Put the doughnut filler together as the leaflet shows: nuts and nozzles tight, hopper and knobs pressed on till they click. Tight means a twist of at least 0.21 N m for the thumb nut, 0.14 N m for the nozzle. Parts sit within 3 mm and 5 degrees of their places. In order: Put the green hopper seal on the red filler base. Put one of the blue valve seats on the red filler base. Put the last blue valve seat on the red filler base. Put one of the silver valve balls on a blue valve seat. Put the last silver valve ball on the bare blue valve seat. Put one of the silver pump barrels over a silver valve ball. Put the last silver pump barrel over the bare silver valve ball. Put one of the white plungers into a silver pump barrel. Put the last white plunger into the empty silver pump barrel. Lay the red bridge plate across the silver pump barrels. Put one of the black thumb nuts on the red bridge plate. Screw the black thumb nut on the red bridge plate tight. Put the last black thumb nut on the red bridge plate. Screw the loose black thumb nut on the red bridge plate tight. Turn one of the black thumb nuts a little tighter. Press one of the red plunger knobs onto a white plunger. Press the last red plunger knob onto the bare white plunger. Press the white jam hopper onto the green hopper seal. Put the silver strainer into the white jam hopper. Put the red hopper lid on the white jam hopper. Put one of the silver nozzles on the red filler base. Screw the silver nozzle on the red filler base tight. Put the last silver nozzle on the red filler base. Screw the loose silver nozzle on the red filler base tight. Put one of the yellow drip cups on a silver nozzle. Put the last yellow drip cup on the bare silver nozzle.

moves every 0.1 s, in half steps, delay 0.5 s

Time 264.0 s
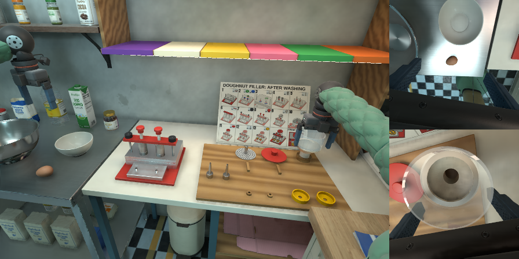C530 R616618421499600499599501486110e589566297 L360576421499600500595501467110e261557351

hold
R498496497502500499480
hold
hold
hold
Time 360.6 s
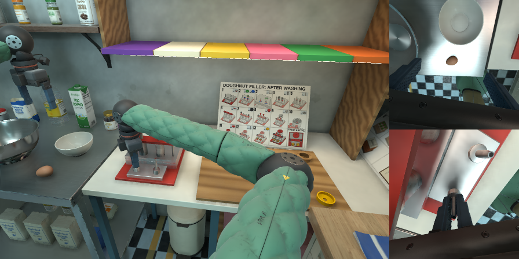C530 R444628401500600500551500414017e550582333 L360576421499600500595500467110e261556351

R502498499500384500500
R502496499500382500500
R501496497500382500500e493494504
R501496497501380502500
R502496496500392500483
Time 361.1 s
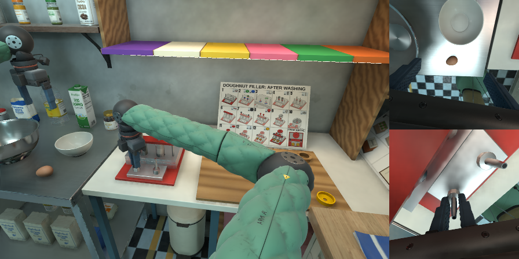C530 R444628401500600500582500443017e551581333 L360576421499600500595500467110e261556351

R502500496500434500500e494494506
R501496497500474500500
hold
hold
hold
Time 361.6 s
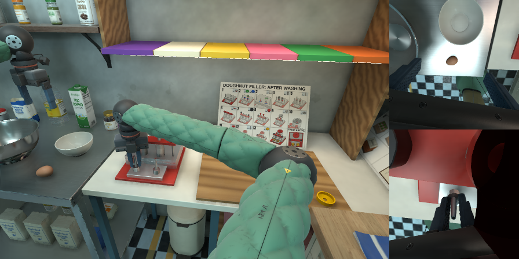C530 R444628401499600500591500542017e551578333 L360576421499600500595500467110e261555351

R502496499500512500500
R502496499500552500500
R502496499500592500500
R502496499500616500500
R502496499500622500500e491516504
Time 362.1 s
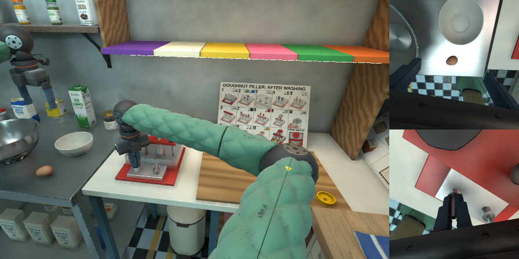C530 R444628401500600500581500559009e551576333 L360576421499600500595500467110e261556351

R502496499500622500500
R502496499500618500500
R503496498500620500500
R503496498500610500515e491514504
R503496498500568500508
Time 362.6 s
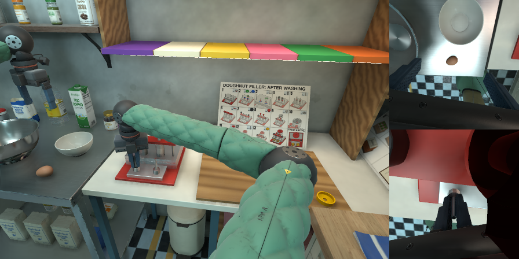C530 R444628401500600500600500500009e551579333 L360576421499600500595500467110e261556351

R503496498500526500500
hold
hold
hold
R501496497500490500500
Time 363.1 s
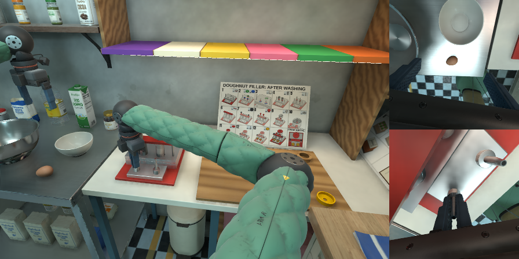C530 R444628401500600500555500416014e551582333 L360576421499600500595500467110e261556351

R501496497500450500500
R501498497500408500500
R501498497500388500500
R502496499501384502500e496486505
R502494499501380502500
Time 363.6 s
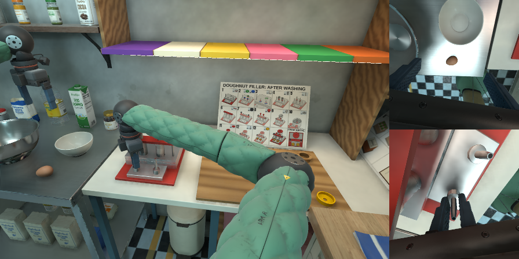C530 R444628401500600500551500414017e551582333 L360576421499600500595500467110e261556351

R501496497500384500500
R501498497500384500500
R501498497500394500483e493494504
R503496498500434500500
R502496496502474499500
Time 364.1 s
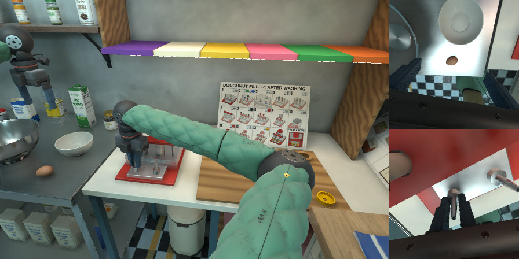C530 R444628401499600500598501482017e551579333 L360576421499600500595500467110e261556351

hold
R503496498500512500500
R502496496500552500500
R502496496500594500500e492510505
R502496496500614500500
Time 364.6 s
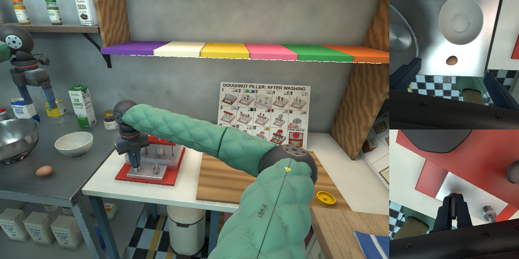C530 R444628401500600499581501559009e551577333 L360576421499600500595500467110e261555351

R503496498500620500500
R503496498500622500500
R503496498500620500500e491516504
R503496498500620500500
R503496498500610500500
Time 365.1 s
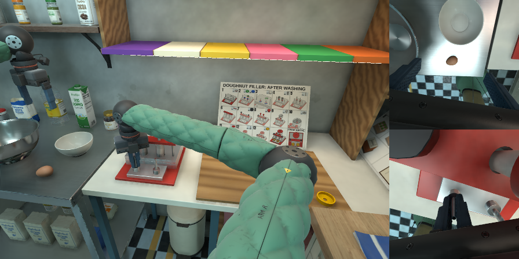C530 R444628401500600500598500521009e551578333 L360576421499600500595500467110e261556351

R503496498500570500500
hold
hold
R501496497500500500500
hold
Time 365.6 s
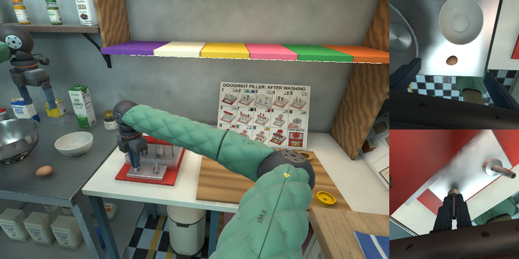C530 R444629401500600500568500426009e551582333 L360576421499600500595500467110e261556351

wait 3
R502496496500500500515
R502496496500500500508
hold
hold
R501498497
hold
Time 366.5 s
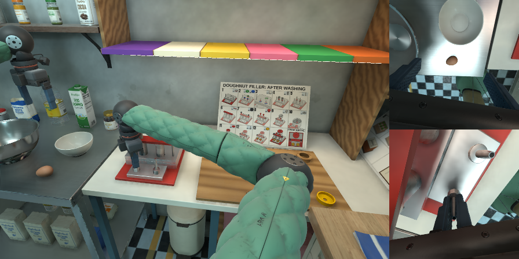C530 R444629401500600500551500414009e550583333 L360576421499600500595500467110e261556351

R502498499500480500500
R502496499500438500500
R503494498500400500500e496488505
R502496496500384500500
R502496496501380502500
R501496497501382502500e493492504
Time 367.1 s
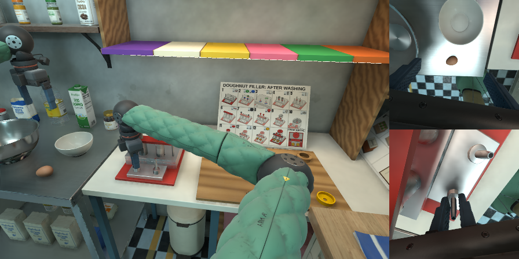C530 R444629401500600500552500415017e550583333 L360576421499600500595500467110e261556351

R502496499500384500500
R502496499502384499500
R501500497500402500483e493494507
R501496497500446500500
hold
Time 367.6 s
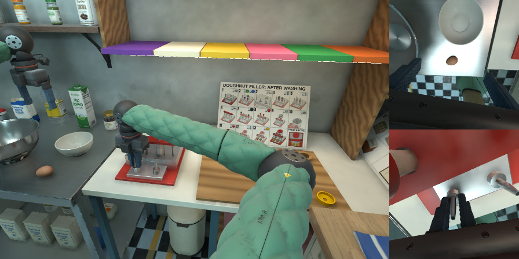C530 R444628401499600500599501488017e551580333 L360576421499600500595500467110e261556351

hold
hold
hold
R502496499500522500500
R502496499500566500500
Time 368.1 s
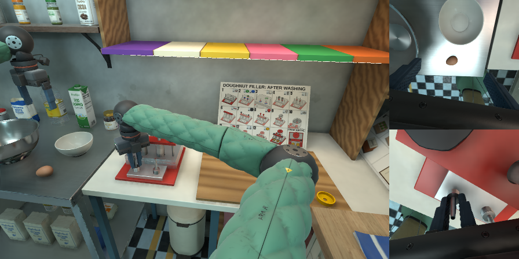C530 R444629401500600500580500559009e551577333 L360576421499600500595500467110e261557351

R502496499500602500500
R503496498500618500500e491516504
R503496498500618500500
R503496498500622500500
R504496499500620500500e491516504
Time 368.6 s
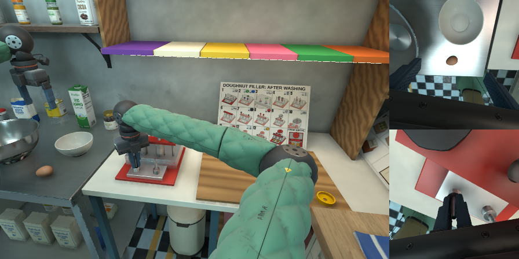C530 R444629401500600500590500544009e551578333 L360576421499600500595500467110e261557351

R504496499500620500500
R504496499500600500515
R504496499500556500508
hold
hold
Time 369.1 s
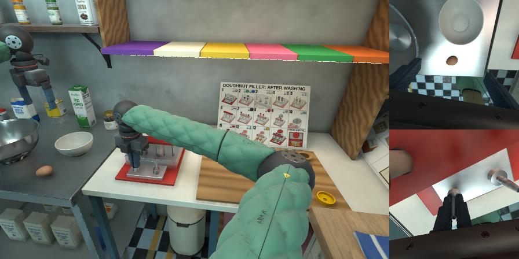C530 R444629401500600500583500445009e551581333 L360576421499600500595500467110e261556351

hold
hold
R499496496502480499500
R501496497502436499500
R501496497500400500500e494488506
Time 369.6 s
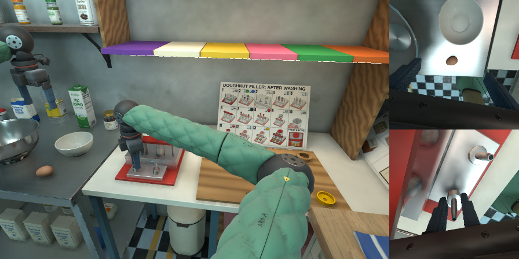C530 R444629401500600500551500414017e551583333 L361576421499600500595501467110e261556351

R501498497500384500500
R502496496500384500500
R501496497500384500500e493492504
R501496497500384500500
R501498497500380500500
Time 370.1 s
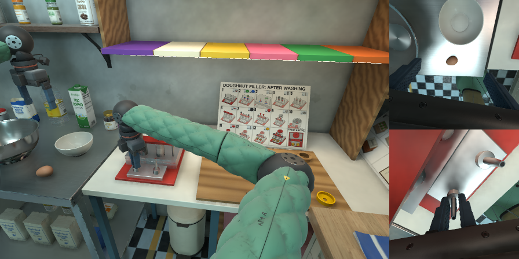C530 R444629401500600500580500440017e551581333 L360576421499600500595500467110e261556351

R502500496500404500483e493494507
R502496499500448500500
hold
hold
hold
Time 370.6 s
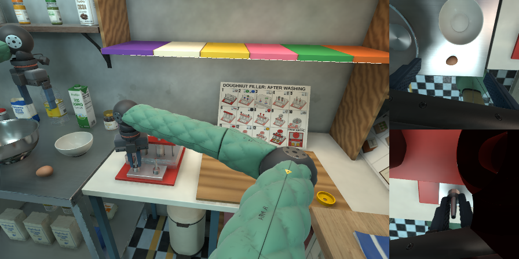C530 R444629401500600500592500539017e551578333 L360576421499600500595500467110e261556351

hold
R502494499500522500500
R502494499500566500500
R502494499500602500500
R502494499500618500500e491514504
R503494501500620500500
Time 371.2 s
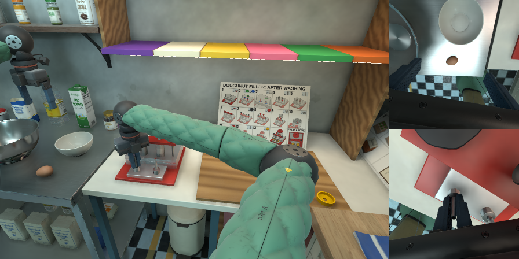C530 R444629401500600500581500559009e551577333 L360576421499600500595500467110e261557351

R504494499500620500500
R504494499500622500500e491518504
R504494499500622500500
R504494499500600500500
R504494499500556500500
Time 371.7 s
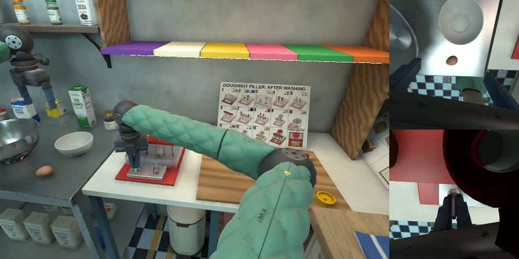C530 R444629401500600500600500494009e551579333 L360576421499600500595500467110e261556351

hold
hold
hold
R501496497500500500500
hold
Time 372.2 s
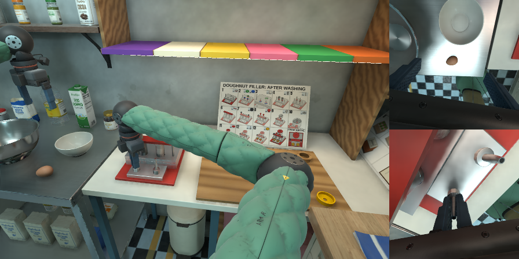C530 R444629401500600500554500416009e550583333 L360576421499600500595500467110e261556351

hold
hold
R501496497500500500500
hold
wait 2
R501496497500500500515
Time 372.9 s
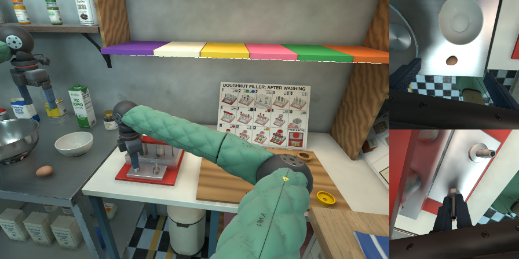C530 R444629401500600500552500414009e550583333 L360576421499600500595500467110e261556351

R501496497500500500508
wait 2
R501498497500494500500
R503496498500458500500
R504496499500418500500
R504496499500392500500e498486504
R503496498500384500500
R502494496501380502500
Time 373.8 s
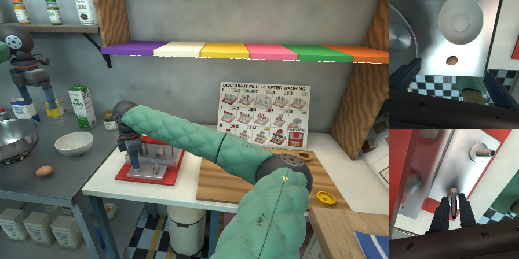C530 R443629401500600500552500415017e550583333 L360576421499600500595500467110e261556351

R501496497501384502500e493494504
R501498497500384500500
R501496497500386500483
R501498497500422500500
R502496499
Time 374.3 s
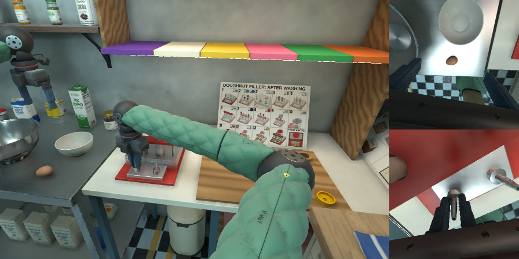C530 R444629401500600500597500477017e551580333 L360576421499600500595500467110e261556351

hold
R502496499500506500500
R502496499500542500500e492504505
R502496499500586500500
R502496499500612500500e492510505
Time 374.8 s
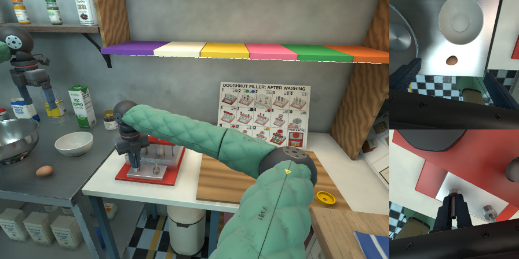C530 R444629401500600500581501559009e551578333 L360576421499600500595500467110e261556351

R502496499500620500500
R502496499500622500500
R503496498500622500500
R503496498500620500500e491516504
R503496498500616500514
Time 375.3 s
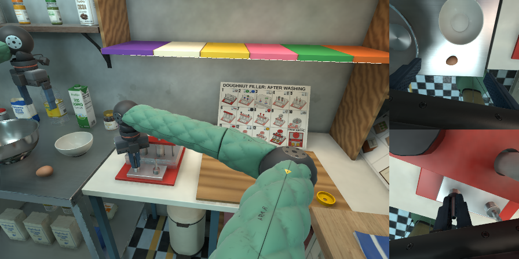C530 R444629401500600500597500525009e551579333 L360576421499600500595500467110e261556351

R503496498500578500508
R503496498500534500500
hold
hold
hold
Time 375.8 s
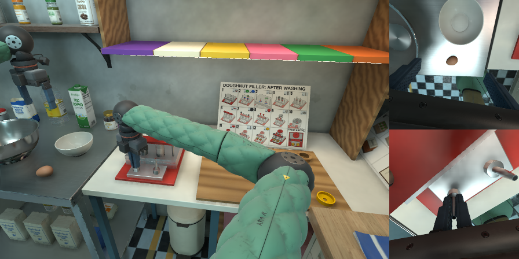C530 R444629401500600500570500429009e551582333 L360576421499600500595500467110e261557351

R499498498500496500500
R501498497500458500500
R501496497500414500500
R501496497502388499500e494484506
R501496497500382500500
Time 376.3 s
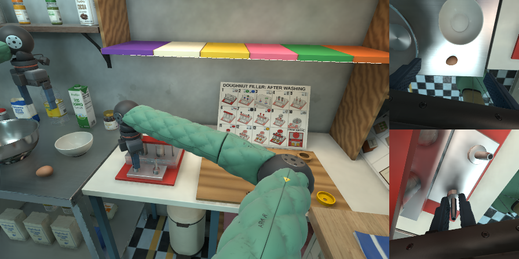C530 R444629401500600500551500414017e551583333 L360576421499600500595500467110e261557351

R502496499500384500500
R501498497500380500500e493496504
R501498497500382500500
R501496497500386500483e494486506
R501496497500424500500
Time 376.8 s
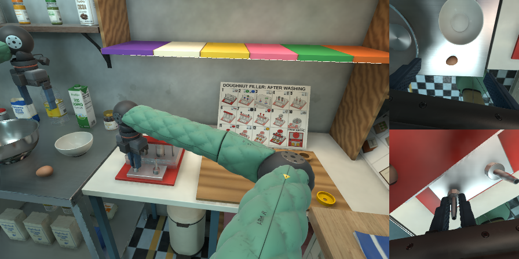C530 R444629401500600500594500466017e551580333 L360576421499600500595500467110e261557351

R503494498500468500500
hold
R503496498500504500500
R503496498500542500500
R503496498500586500500
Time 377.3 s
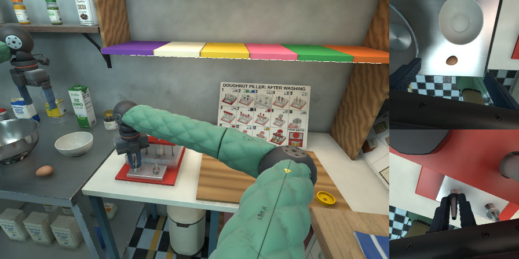C530 R444629401500600500582500557016e551577334 L360577421499600500595501467110e261557351

R503496498500614500500
R503496498500620500500e491514504
R503496498500620500500
R503496498500620500500
R503496498500622500500
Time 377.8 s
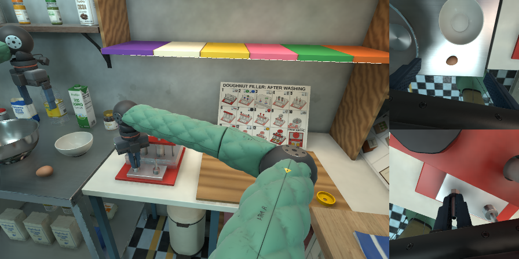C530 R444629401500600500594500534009e551578333 L360576421499600500595500467110e261557351

R503496498500616500500e491516504
R503496498500578500500
R503496498500534500500
hold
hold
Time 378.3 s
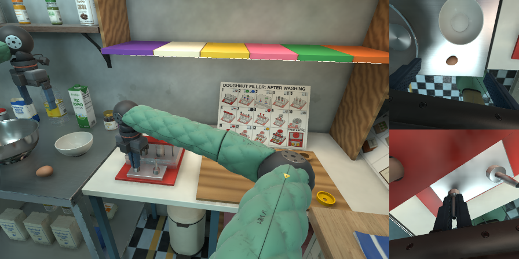C530 R444629401500600500577500436009e551582333 L360576421499600500595500467110e261556351

R501496497500500500500
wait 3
R502496496500500500515
R502496496500500500508
hold
R501498497
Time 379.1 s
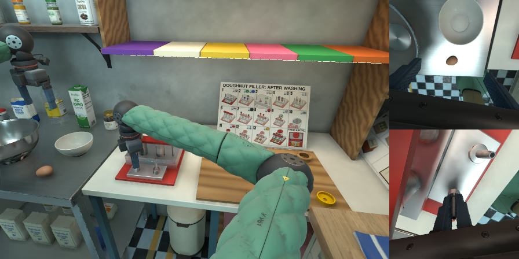C530 R444629401500600500551500414009e550583333 L360576421499600500595500467110e261556351

hold
R502498499500468500500
R503496498500424500500
R503496498500394500500e496486505
R501496497500384500500
R501496497501384502500
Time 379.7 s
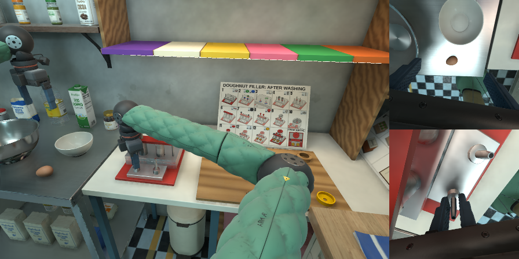C530 R444629401500600500551500414017e550583333 L360576421499600500595500467110e261556351

R501498497501382502500e493496504
R502498496500382500500
R501496497502384499483
R501498497500414500500e493492507
R502496499500460500500
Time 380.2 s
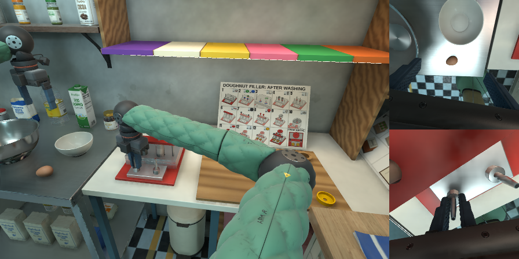C530 R444629401500600500596500473017e551580333 L360576421499600500595500467110e261556351

R502496499500490500500
R502496499500500500500
R502496499500534500500
R502496499500580500500
R502496499500610500500
